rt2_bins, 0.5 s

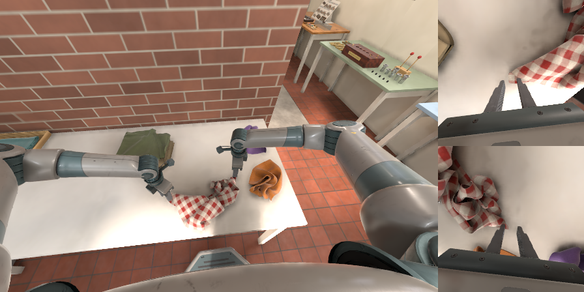R 549 -143 831, -1 0 -100, 98 -20 -1, 34. L 454 210 831, -1 0 -100, -62 -78 1, 34. Base. Head -7 51. Camera 132 -8 1574, 63 -7 -78, -11 -99 0

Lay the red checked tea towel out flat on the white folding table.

0 126 130 128 128 131 152 194 128 125 128 125 130 102 194 128 128 128 128 128
